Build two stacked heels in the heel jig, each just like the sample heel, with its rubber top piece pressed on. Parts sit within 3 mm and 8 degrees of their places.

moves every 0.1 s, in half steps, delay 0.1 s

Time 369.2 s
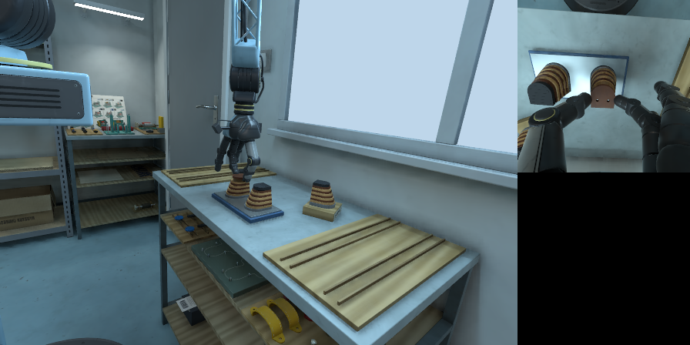C514 R489552454500600501441500580038t500467676i530594677m500528678r470595676e479381401

R502508501
R502508501
R501508498
R499506498
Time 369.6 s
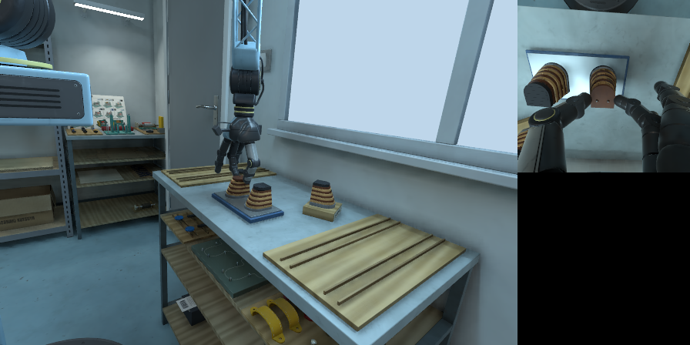C514 R489554455500600501441500580038t500467676i530594677m500528678r470595676e479382402

R500500500
Rt500507499m500491498r500500501
hold
hold
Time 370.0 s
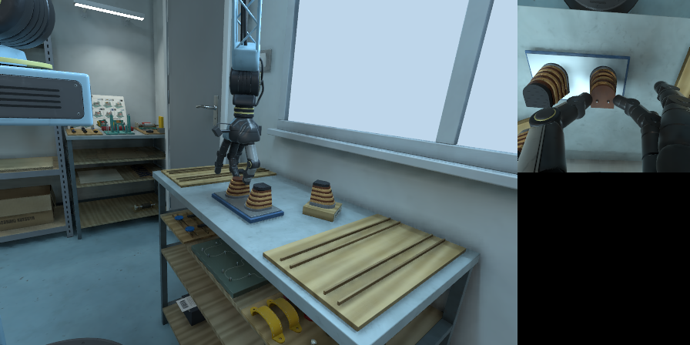C514 R489554454501600501441500580035t500468675i530594677m500526678r470596676e479382402

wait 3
Rt500503499m500496499
Rt500499500m500501500
hold
Rt500499500
Rt500499500m500501500
Rt500498500m500502500
Rt500494500i500506497m500507500r500506497
Rt500494500i500517491r500516491
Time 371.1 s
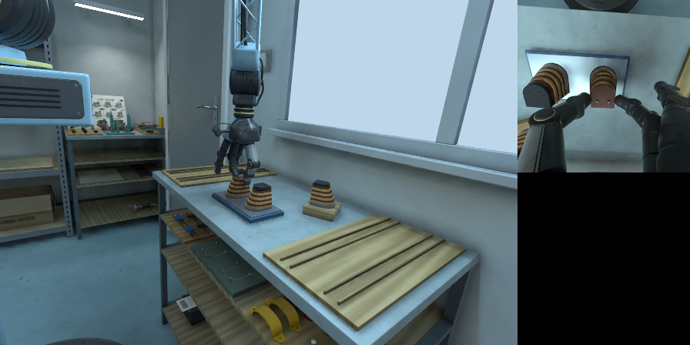C514 R489554454501600501441500580040t500466676i530594677m500530678r470595677e479382402

Rt500496500i500517491r500517490
Rt500499500i500516490r500516490
Ri500513491r500515489
Ri500510492r500512491
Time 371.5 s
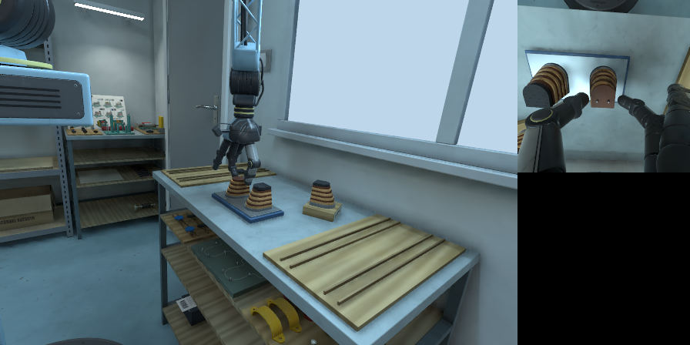C514 R489554454501600501441500580050t500462676i530613666m500535678r470614666e479382402

Ri500509492r500508493
hold
Rr500502498
R499496502r500504496
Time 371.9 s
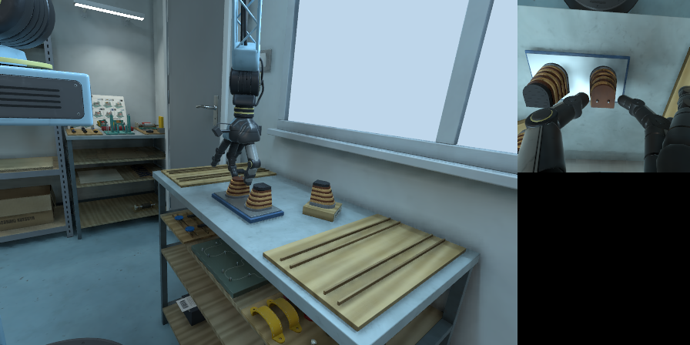C514 R489554454501600501441500580051t500462676i530623658m500535678r470621660e479382402

R499488504
R495474509
R491462516502502501500
R487460534502504501500r500505496
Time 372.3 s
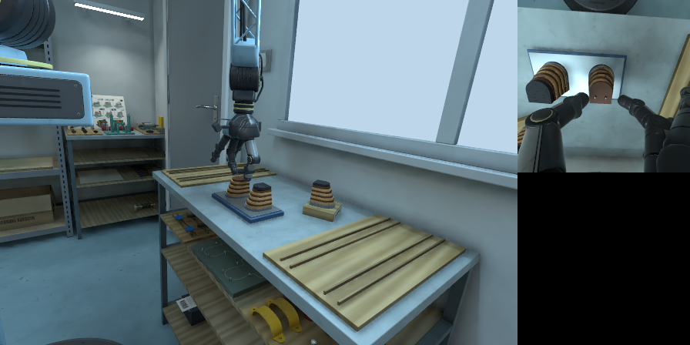C514 R488550456501600501441500581051t500462676i530624657m500535678r470622660e478380401

R484466552499504502500
R485478569499506502500r500503497
R487492575499508502500
R492502583500508500500
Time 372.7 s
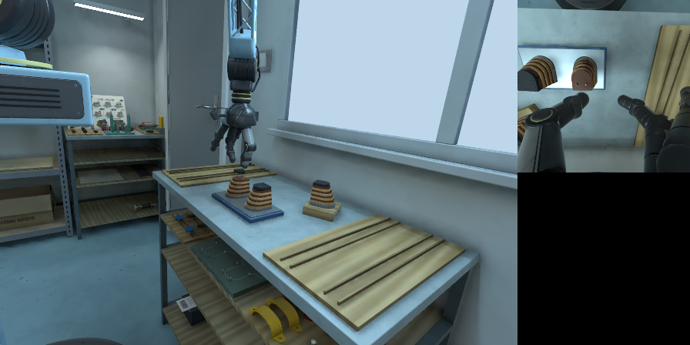C514 R485544468500600502444499583051t500462676i530624657m500535678r470625656e475378403

R494506588502508501500
R494506588502508501500
R499506587502508501500
R499508587500510500500e507538550
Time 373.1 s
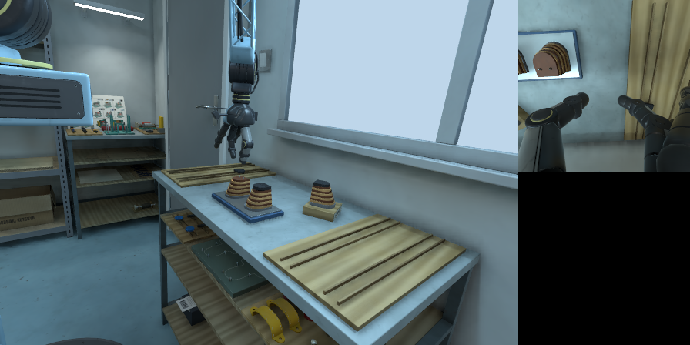C514 R484545487499600502450498586051t500462676i530624657m500535678r470625656e475384414

R498512589502510501500
R499518587502508501500
R497522584502510501500
R500528581502510501500
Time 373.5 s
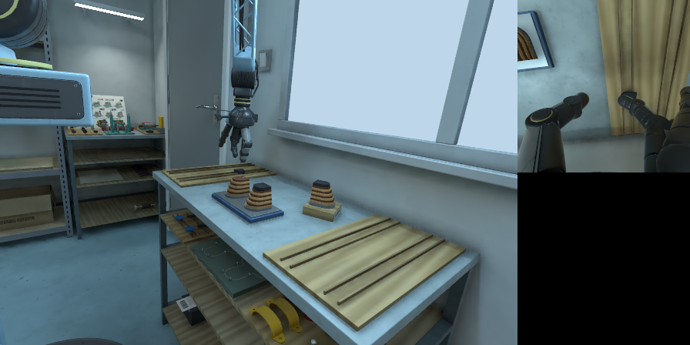C514 R484548506499600502456498590051t500462676i530624657m500535678r470625656e477393425

R503532578502508499500
R505536564502506499500
R504540547502504499500
R503536526
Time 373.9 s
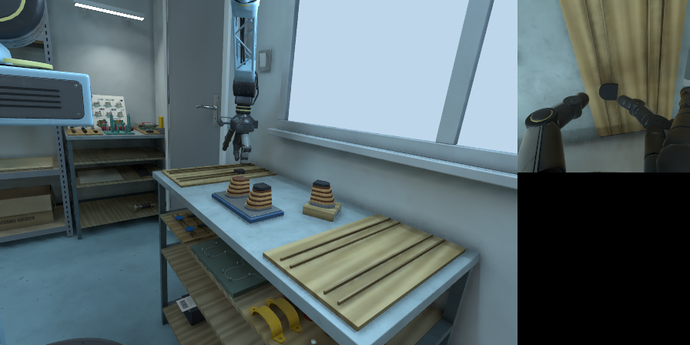C514 R484556522498600502462498592051t500462676i530624657m500535678r470625656e477404437

R503526513
R503512505
hold
hold
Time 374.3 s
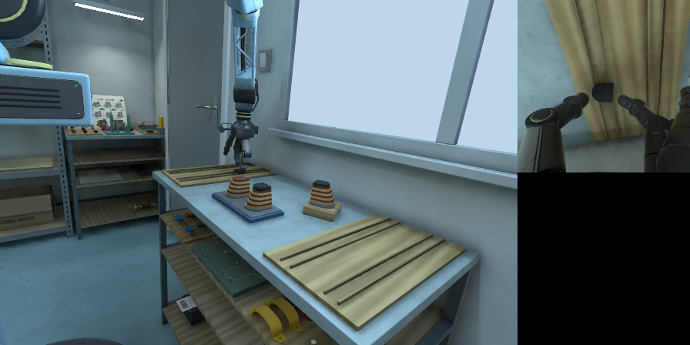C514 R485560525499600503462497593051t500462676i530624657m500535678r470625656e477409442

hold
hold
R501504498
R499508498498500499500
R498512499
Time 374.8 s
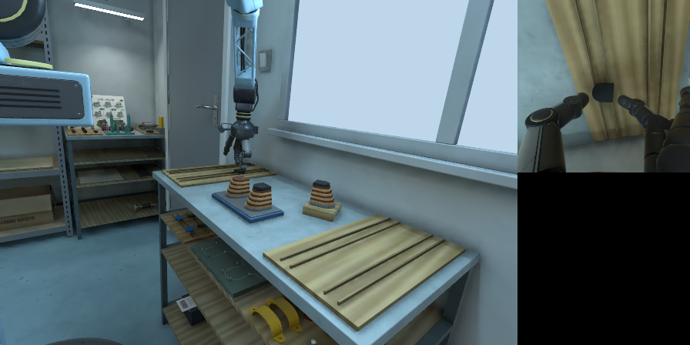C514 R485561524499600503462497593051t500462676i530624657m500535678r470625656e477409442

R498512499498500499500
R499512498498498499500
R499510498496498499500
R499510498
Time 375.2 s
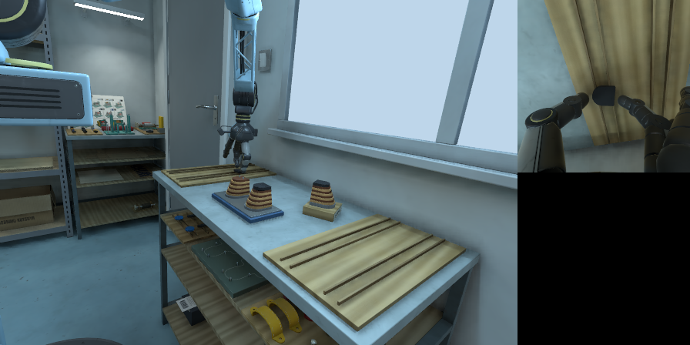C514 R485563524499600501462498592051t500462676i530624657m500535678r470625656e477411443

R498510499
R500510500
R500510500
R501508498
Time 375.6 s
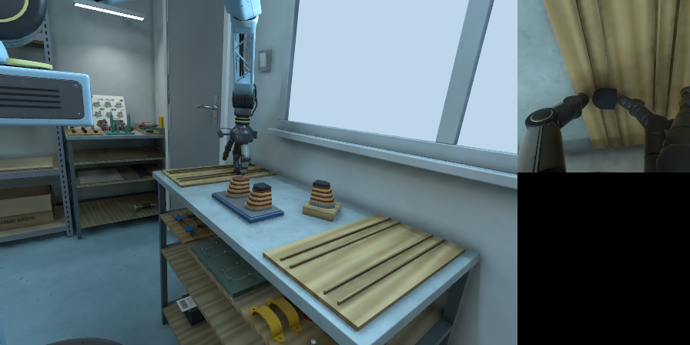C514 R484566524500600500461500592051t500462676i530624657m500535678r470625656e477413445

hold
R500500500
hold
R500498500
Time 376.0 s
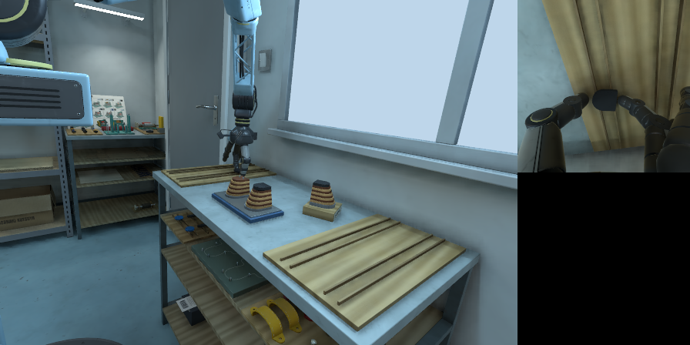C514 R484567524500600500461500592050t500462676i530624657m500535678r470625656e477413445

hold
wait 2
Rt500501500m500499500
Rt500504500m500495500
Rt500505500
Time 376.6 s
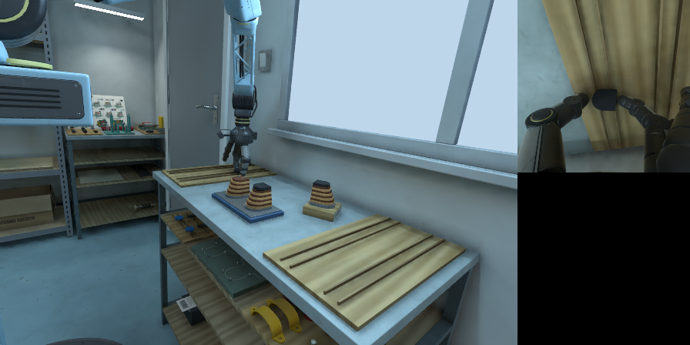C514 R484566524500600500461500592050t500462676i530624657m500535678r470625656e477413445

Rt500505500m500495500
Rt500505500m500495500
Rt500500501m500499500
Rt500502500i500499501m500496499r500498502
Rt500505498i500496504m500491497r500493506
